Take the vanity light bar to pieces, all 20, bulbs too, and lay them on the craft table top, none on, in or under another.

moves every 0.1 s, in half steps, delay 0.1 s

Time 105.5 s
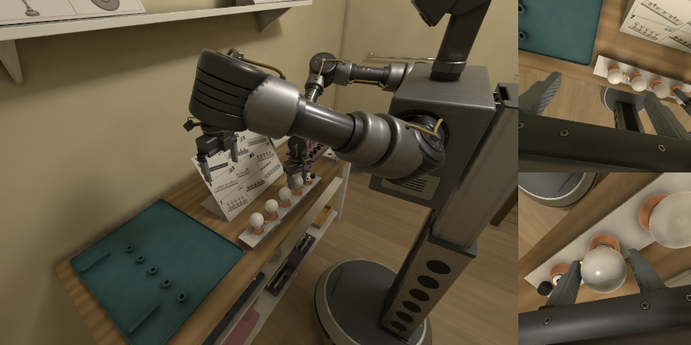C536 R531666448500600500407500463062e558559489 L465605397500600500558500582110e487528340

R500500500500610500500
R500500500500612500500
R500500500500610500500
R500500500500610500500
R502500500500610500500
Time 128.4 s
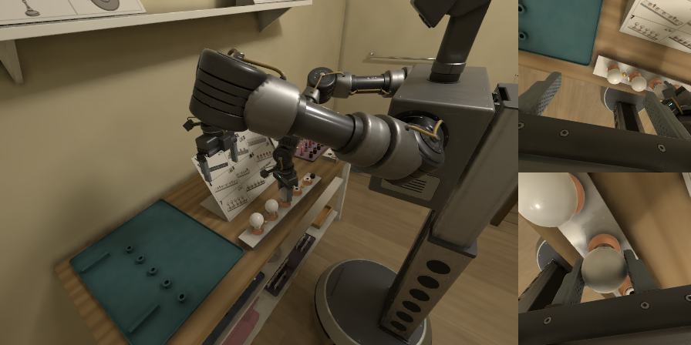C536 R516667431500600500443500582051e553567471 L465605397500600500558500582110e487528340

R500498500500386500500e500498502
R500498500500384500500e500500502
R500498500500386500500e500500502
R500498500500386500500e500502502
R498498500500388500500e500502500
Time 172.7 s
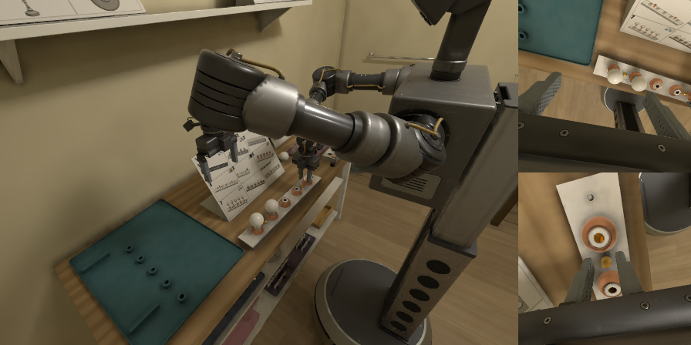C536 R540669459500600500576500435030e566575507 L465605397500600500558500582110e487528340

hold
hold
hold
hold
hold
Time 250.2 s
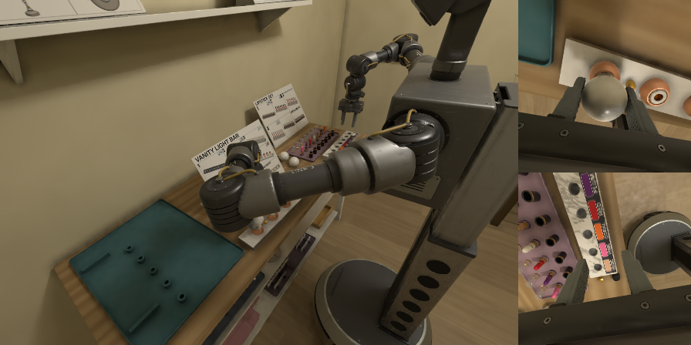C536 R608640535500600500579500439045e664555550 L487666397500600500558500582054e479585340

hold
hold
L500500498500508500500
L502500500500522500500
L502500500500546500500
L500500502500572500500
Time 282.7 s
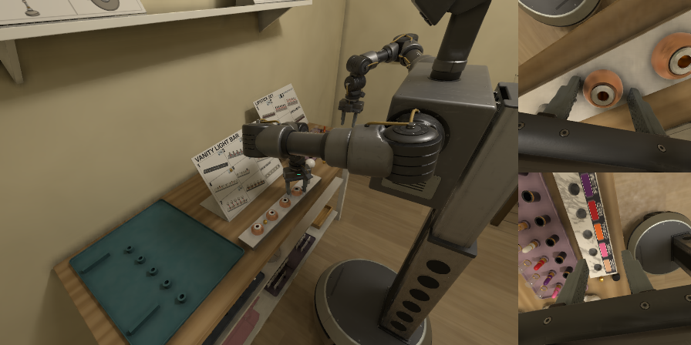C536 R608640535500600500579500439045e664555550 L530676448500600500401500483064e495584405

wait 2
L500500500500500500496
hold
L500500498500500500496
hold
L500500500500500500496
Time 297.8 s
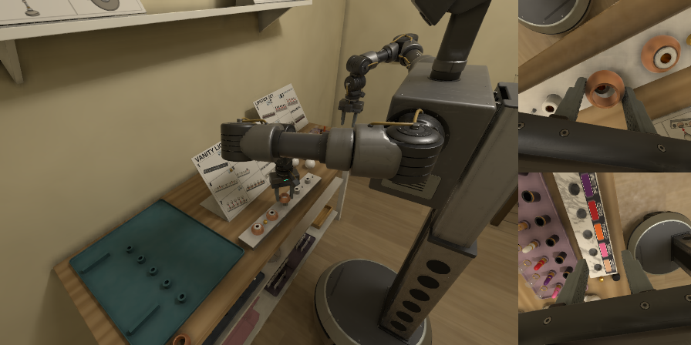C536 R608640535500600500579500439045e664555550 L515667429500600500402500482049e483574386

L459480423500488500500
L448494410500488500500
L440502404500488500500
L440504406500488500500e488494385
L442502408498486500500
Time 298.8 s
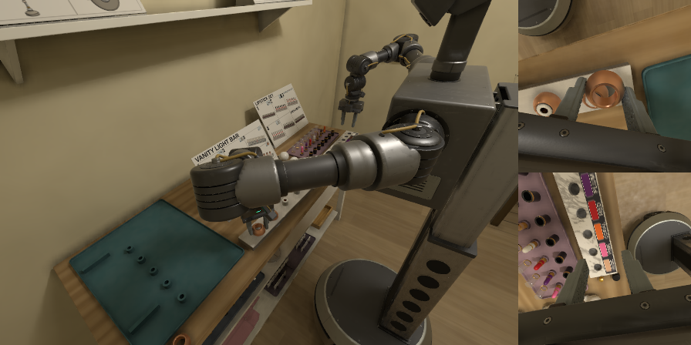C536 R608640535500600500579500439045e664555550 L487665384500600500408500461049e479570333

L440496408500486502500
L442500408498488502500
L442502408498488500500
L440504408500486500500
L436502407500486500500
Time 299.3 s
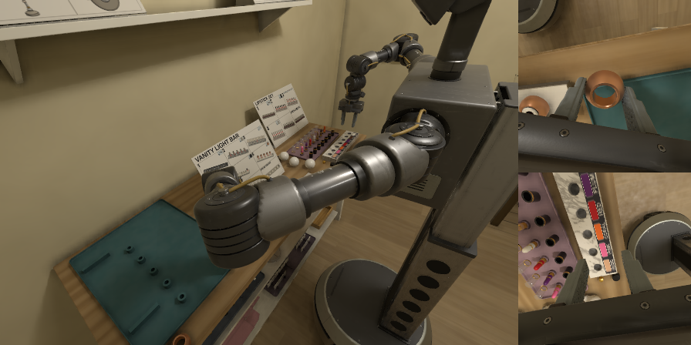C536 R608640535500600500579500439045e664554550 L472665361501600500413500450049e486569310

L438502410500488502500
L438500410500488502500
L444502414500488502500
L448508416498488500500
L455518427498488500500
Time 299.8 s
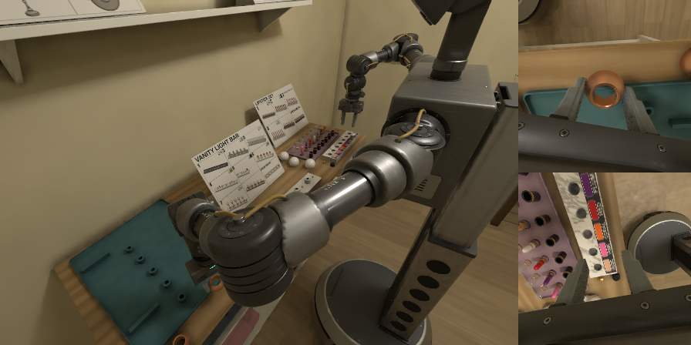C536 R608640535500600500579500439045e664554550 L457666338500600501419500441049e494570298

L464526439500490500500
L469532450500492502500
L475534458500494502500
L482536471
L487540483
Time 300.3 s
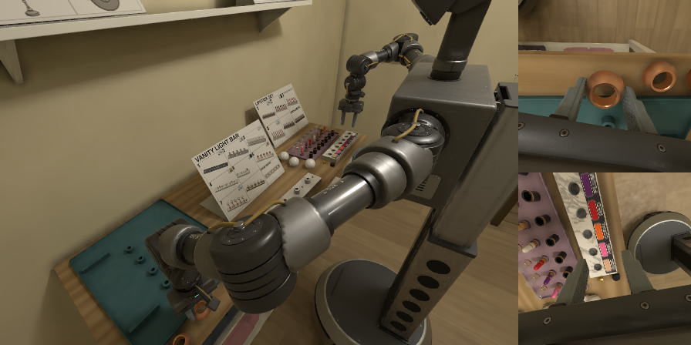C536 R608640535500600500579500439045e664554550 L448673324500600500424500435049e494573297

L492538493
L496532498500498500500
L498522498
L498514500
L500508500
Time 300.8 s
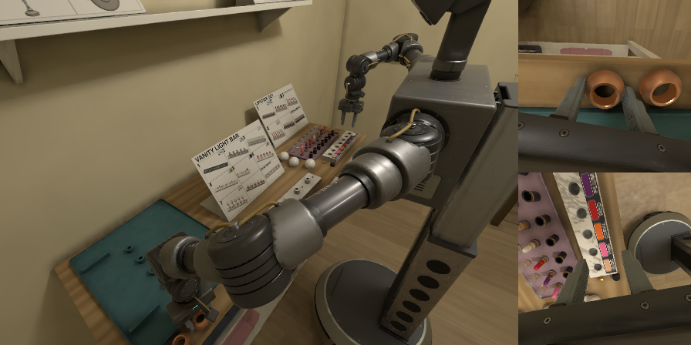C536 R608640535500600500579500439045e664554550 L447681322500600500425500434049e492577300

L500504500
hold
hold
hold
L500500500500500500514e496488504
Re500500500 L500500500500500500512
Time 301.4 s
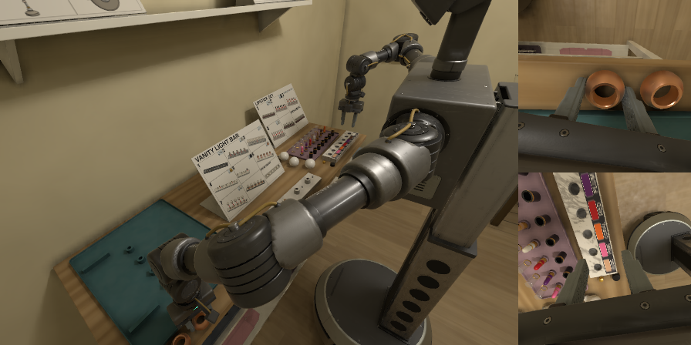C536 R608640535500600500579500439045e664554550 L447682322500600500425500434049e492577301

Le500496502
hold
hold
hold
hold
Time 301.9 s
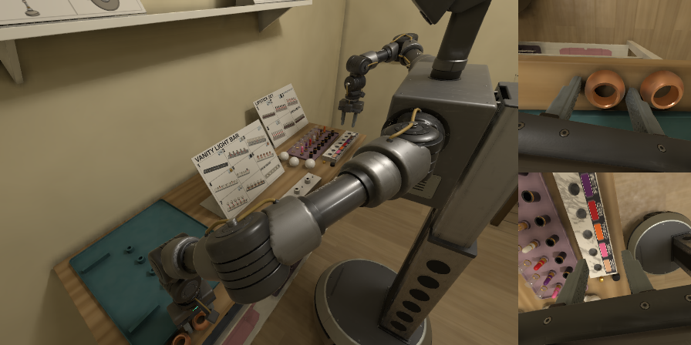C536 R608640535500600500579500439045e664554550 L447682322500600500424500434061e492576301

hold
hold
hold
L500494500
L500486500
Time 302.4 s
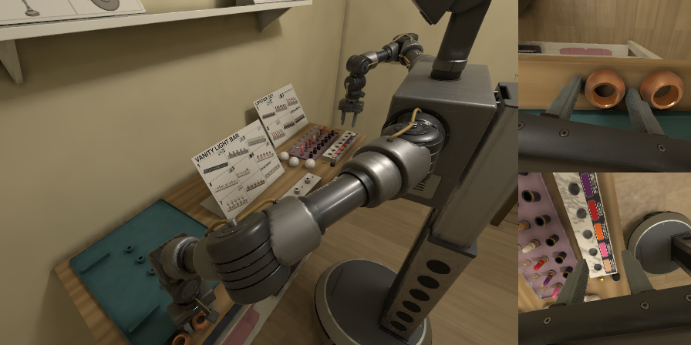C536 R608640535500600500579500439045e664554550 L447682322500600500425500434061e492576301

L500476502
L504466506500502500500
L511452515500504500500
L520444525500506500500
L531448544500508500500
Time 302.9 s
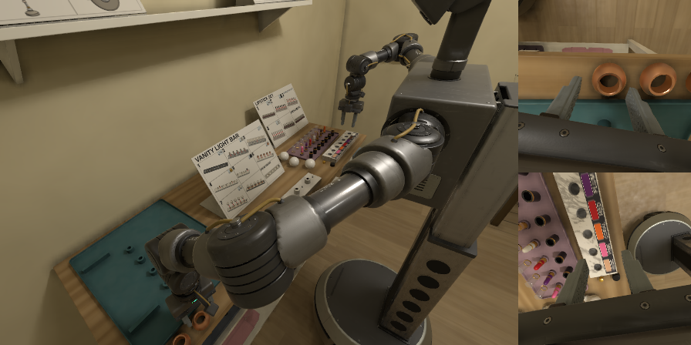C536 R608640535500600500579500439045e664554550 L448674324500600500423500436061e493573299

L540460561500510500504
L545476577500514500500
L548486589500516498500
L550494594500518498500
L552498592500518500500
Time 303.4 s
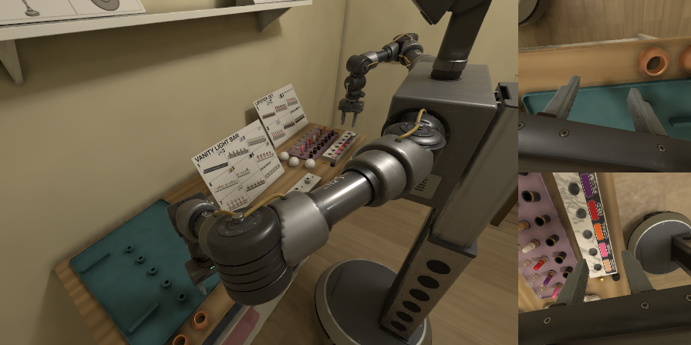C536 R608640535500600500579500439045e664554550 L459666342500600500417500445065e493570298

L558496592500518500500
L562494594500518498500
L556498592500518498500
L552502596500518500500
L552500594500518500500
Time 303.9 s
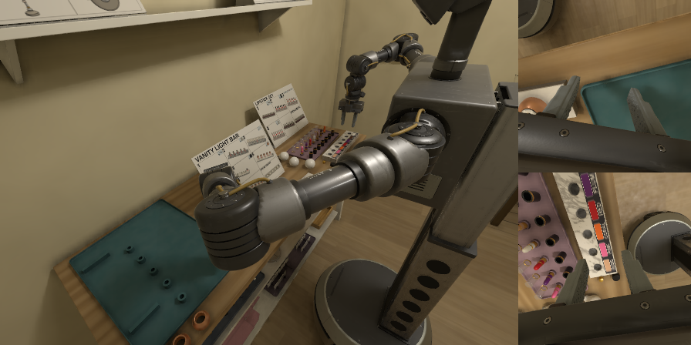C536 R608640535500600500579500439045e664554550 L473665365500600500409500459065e486571311

L556496594500520498500
L556496594500518498500
L554500594500518500504
L554502596502518500500
L552502594502518500500
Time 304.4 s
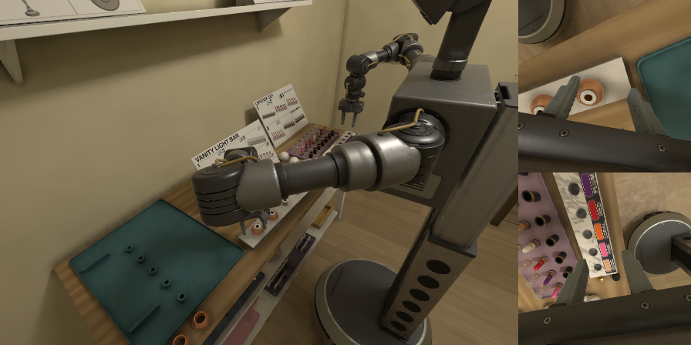C536 R608640535500600500579500439045e664554550 L486665390500600500403500474065e479572333

L550504588500516500500
L547506577500514500497
L542510565500510500500
L537514553500508500500
L528514536
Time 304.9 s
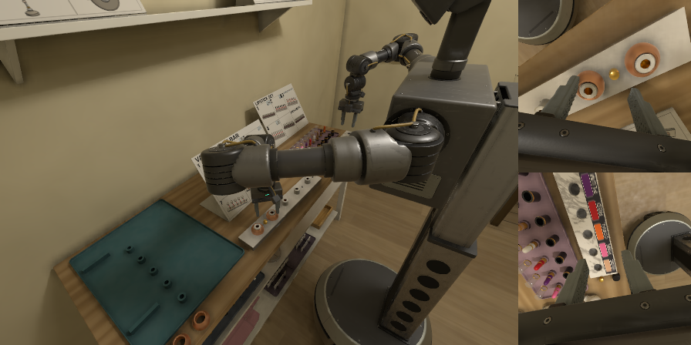C536 R608640535500600500579500439045e664554550 L498667410499600500401499486066e477575357

L517510521502502498500
L507504511
L502502502500502500500
hold
hold
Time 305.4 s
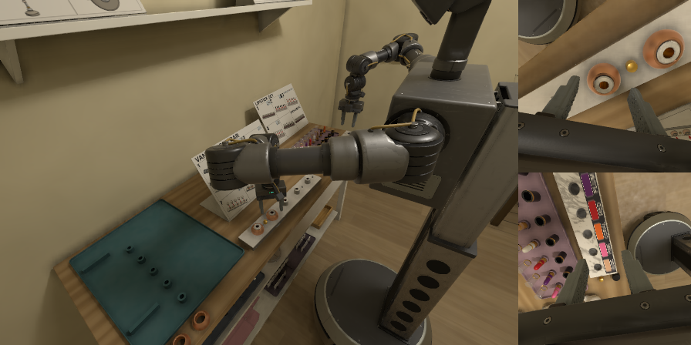C536 R608640535500600500579500439045e664554550 L501669414500600500401500488066e478578363

hold
L500504500
L500512500
L500522500e501476516
Re500502500 L500526500500500500503
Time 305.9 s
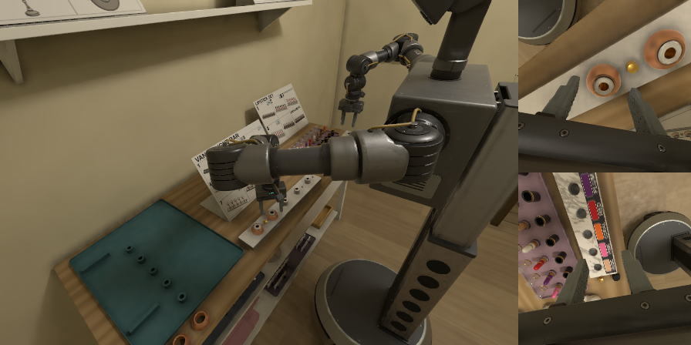C536 R608640535500600500579500439045e664554550 L501671414500600500401500488066e478578364

L498524502
L502526500
L500514502
L500510498502500500496
L500504500
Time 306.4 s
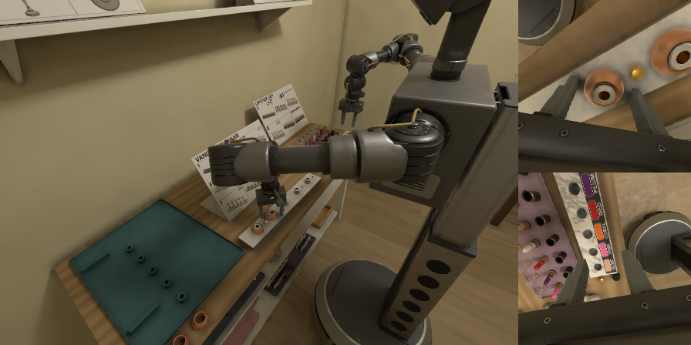C536 R608640535500600500579500439045e664554550 L501676414500600500401500488069e478578366

hold
hold
hold
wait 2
L500500498500500500496
hold
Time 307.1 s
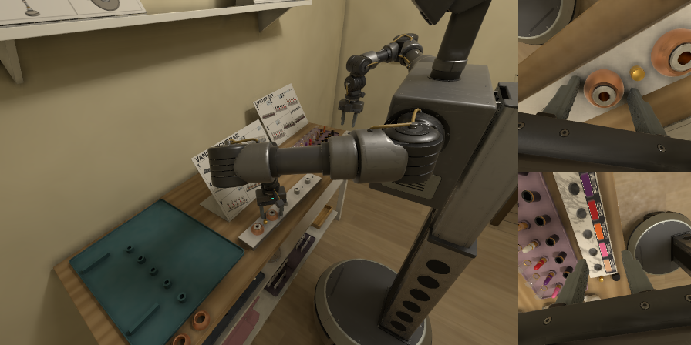C536 R608640535500600500579500439045e664554550 L501676414500600500401500488065e478579366

L500500500498500500496
L500500500500500500496
L500498500500500500496
L500500500500500500496
L500500500500500500496
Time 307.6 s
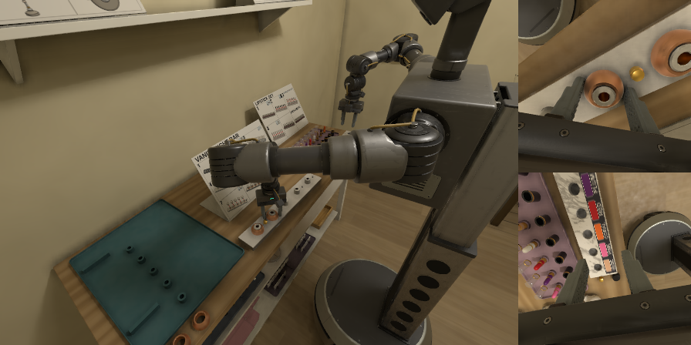C536 R608640535500600500579500439045e664554550 L501676414500600500401500488053e478579366

L500500500500500500496
L500500500500500500496
hold
L500500500500500500496
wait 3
L502496500
L502490498
L500482498
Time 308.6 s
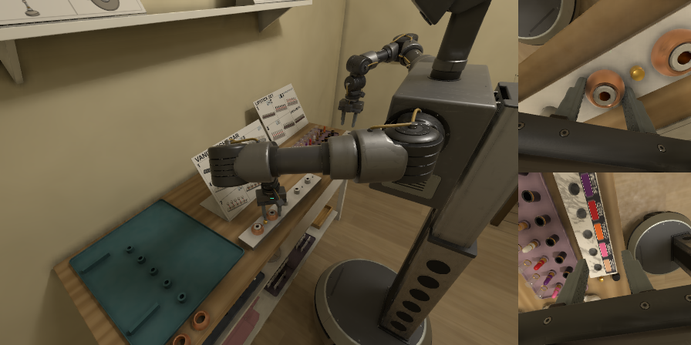C536 R608640535500600500579500439045e664554550 L502676414500600500401500488048e478579366

L498478498
L500472500
L500468498
L495464486500498500500
L486464467500494500500
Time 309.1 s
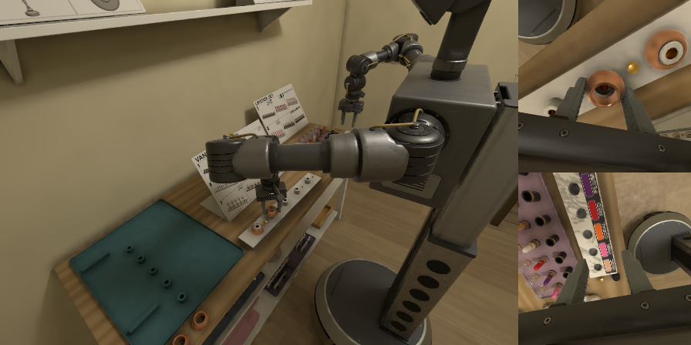C536 R608640535500600500579500439045e664554550 L501669414500600500401500488048e478575365

L474470442500490500500
L461478423500486500500
L454488411500482498500
L448496408498478500500
L448500410498478500500
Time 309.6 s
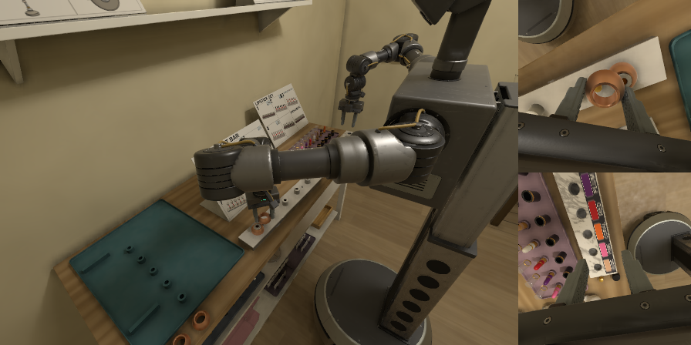C536 R608640535500600500579500439045e664554550 L493664397500600501403500477048e477570346

L448502412500478500500
L448502412500478500500
L444500406500478500500
L444498406500478500500
L448498408500478502500
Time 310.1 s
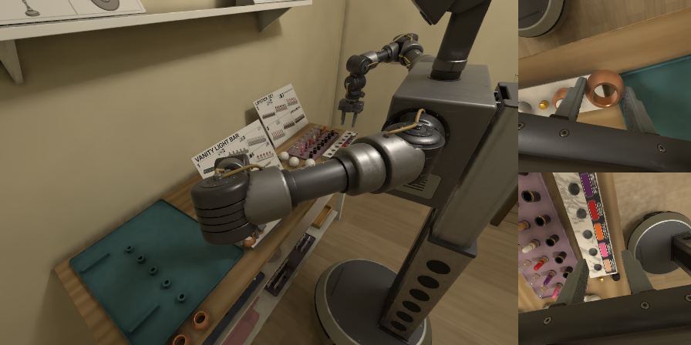C536 R608640535500600500579500439045e664555550 L479664374501600500409501458048e482570321

L450498408498476502500
L450500406498478500500
L450510410500480500500
L453520419500482500500
L457530427500484502500
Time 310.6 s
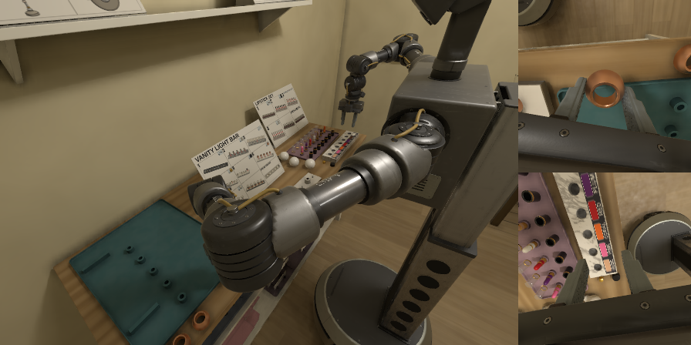C536 R608640535500600500579500439045e664554550 L466665350501600500419501442048e491571303

L462534439500488502500
L467538450
L473536462500496502500
L482538475500496500500
L491538485
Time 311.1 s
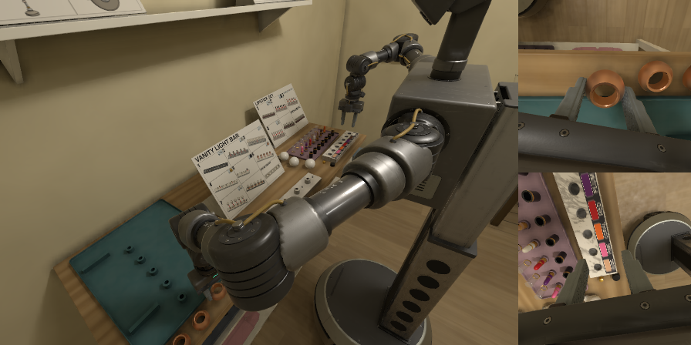C536 R608640535500600500579500439045e664554550 L458674337500600500424500435048e494574298

L496534496
L498528500
L500522502
L500514502
L500508502
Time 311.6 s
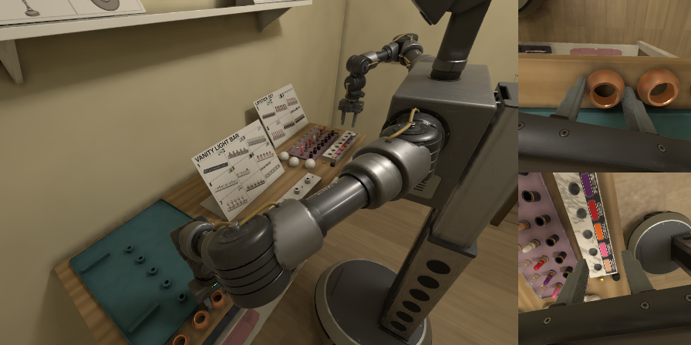C536 R608640535500600500579500439045e664554550 L457682336501600500424501435048e492577300

L502504500
hold
hold
hold
L500500500500500500514
L500500500500500500512
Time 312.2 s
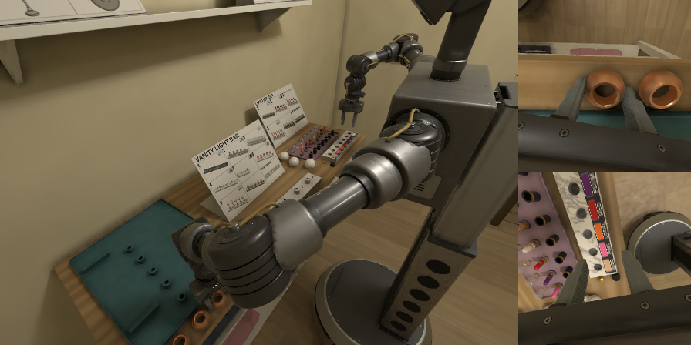C536 R608640535500600500579500439045e664554550 L457682336500600500424500435048e492577301

hold
hold
hold
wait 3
L500494500
L500488500
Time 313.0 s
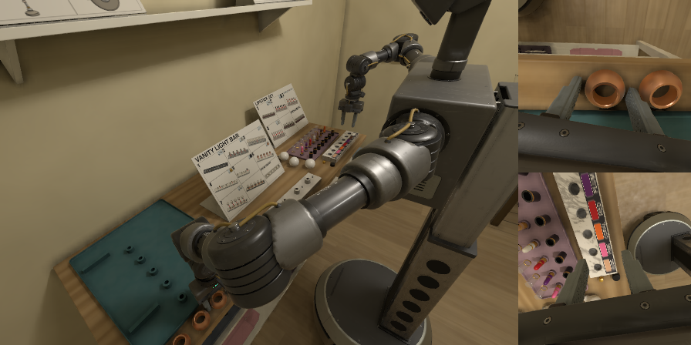C536 R608640535500600500579500439045e664554550 L457682336500600500424500435060e492577301

L502474502
L504464506
L509454515500502500500
L516450523500504500504
L523450540500508500500
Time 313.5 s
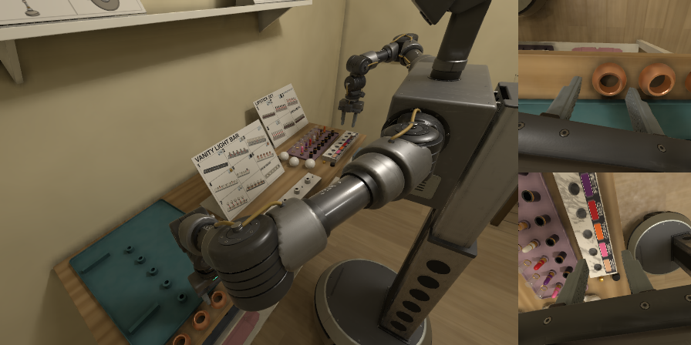C536 R608640535500600500579500439045e664554550 L458674338500600500424500435060e493575299

L530458554498514500500
L533472572498520500500
L534484587500526500500
L538492593500530500500
L542496593500530498500
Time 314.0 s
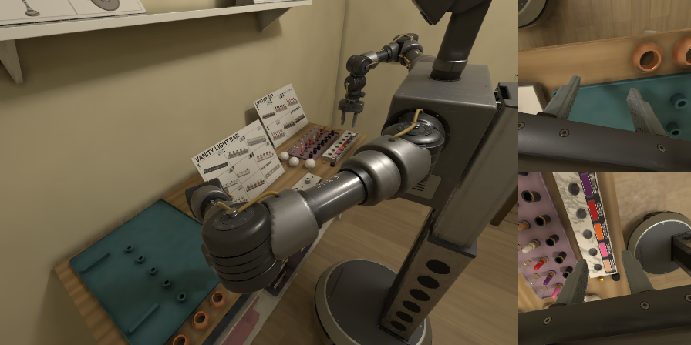C536 R608640535500600500579500439045e664554550 L466666355499600500414500449064e490572303

L542498593500530498500
L540498589500530500505
L542500589500530500500
L542500589500530500500
L540504585500526498497
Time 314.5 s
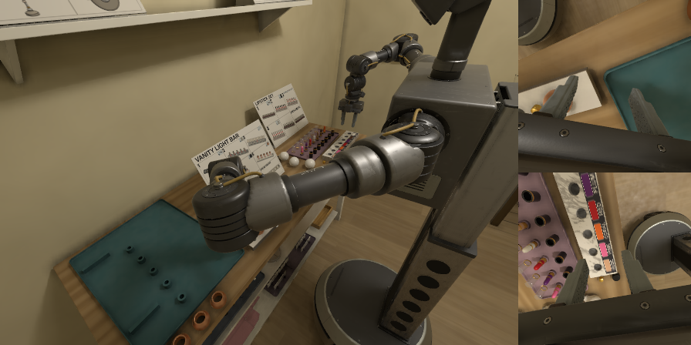C536 R608640535500600500579500439045e664554550 L477666378500600500404500473069e482574321

L537506577500520500500
L534512562500514500500
L533514552502510500500
L524514536
L514510523
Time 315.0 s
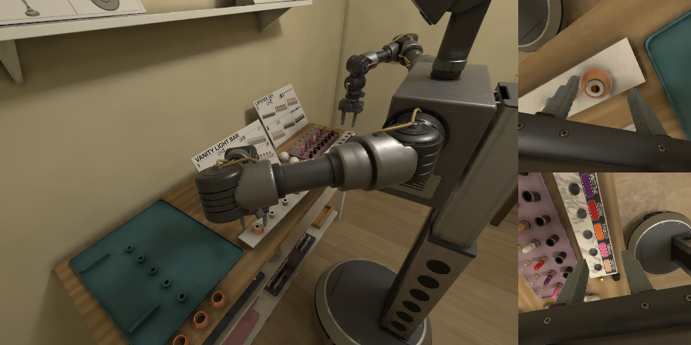C536 R608640535500600500579500439045e664554550 L485668395500600500401500487066e478577339

L507504513500502500500e497484520
hold
hold
hold
hold
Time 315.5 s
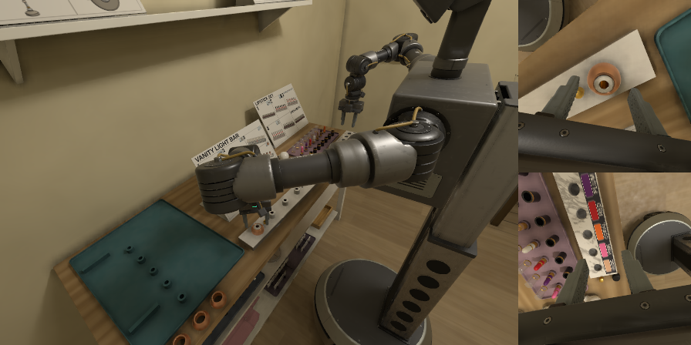C536 R608640535500600500579500439045e664554551 L487669397500600500401500488066e477576343

L500504498
L500510500500500500503
L500520500
L500526500
L500530500500500500496
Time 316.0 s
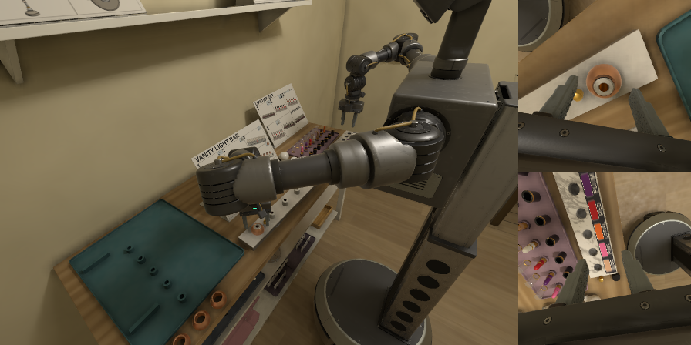C536 R608640535500600500579500439045e664554550 L487672397500600500401500488069e478577343

L498526502
L498518500
L500510498
hold
hold
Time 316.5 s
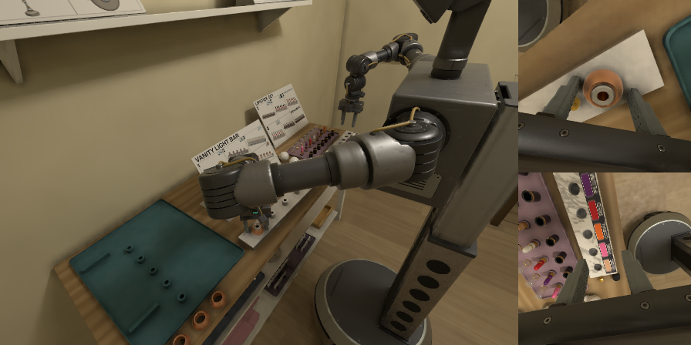C536 R608640535500600500579500439045e664554550 L486677397500600500401500488065e478580344

L500500498500500500496
hold
L500500500500500500496
hold
L500500500500500500496
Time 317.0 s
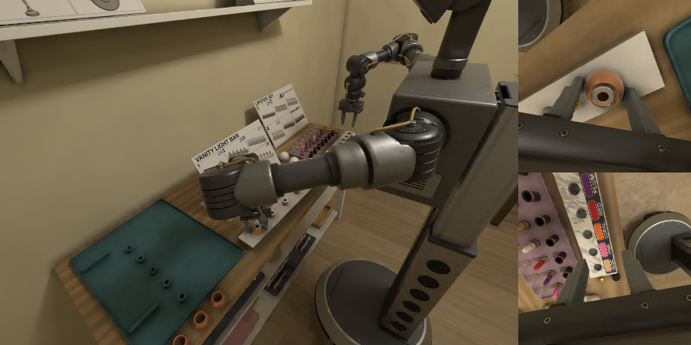C536 R608640535500600500579500439045e664554550 L487677397500600500401500488057e478580344

hold
L500500500500500500496
hold
L500500500500500500496
hold
L500500500500500500496
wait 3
L500496500
L498492500
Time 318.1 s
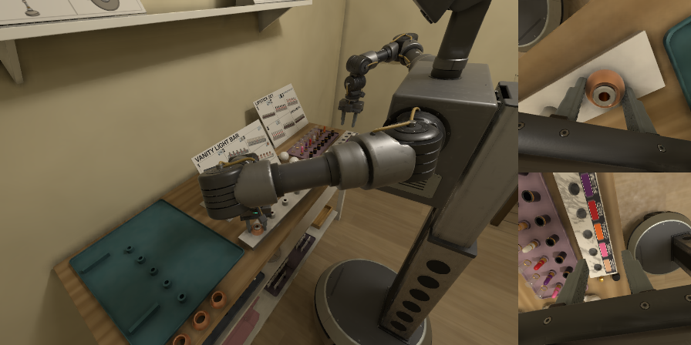C536 R608640535500600500579500439045e664554550 L487677397500600500401500488048e478580344

L498484500
L500478500
L498472502
L498470500
L495466488500498500500
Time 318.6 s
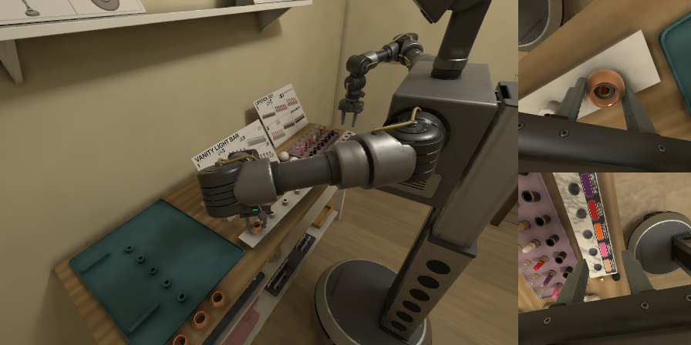C536 R608640535500600500579500439045e664554550 L487672397500600500401500488048e478578343

L490464473500494500500e500462474
L483472453500488500500
L476482434500482500500
L477492426500476500500
L479500428500472500500
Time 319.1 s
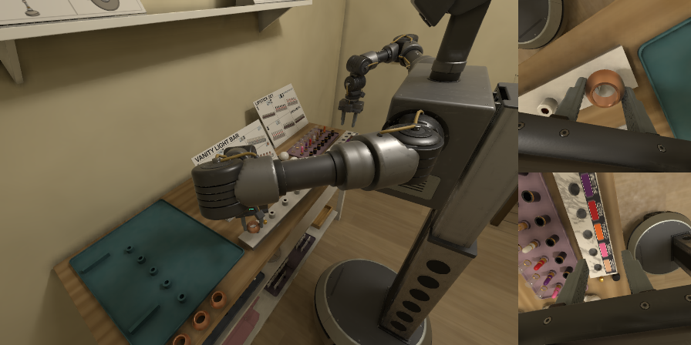C536 R608640535500600500579500439045e664555550 L483665389500600500402500481048e479572333

L481502431500468500500
L481502431498466500500
L479502432498464500500
L477506432500466500500
L476510434500470500500
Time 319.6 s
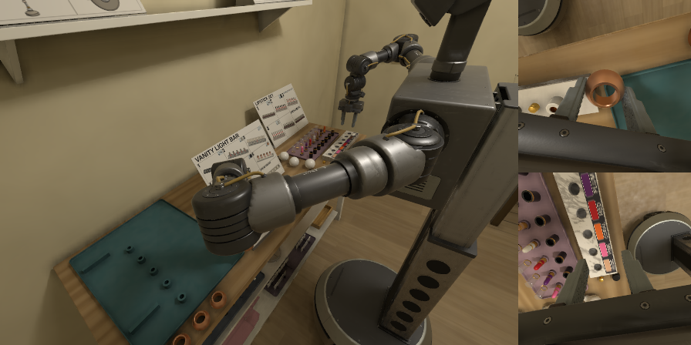C536 R608640535500600500579500439045e664555550 L478665373500600500410500457048e484572316

L476514438500474500500
L472520444500480500500
L469528450500488500500
L471534456500492500500
L477534462500494502500
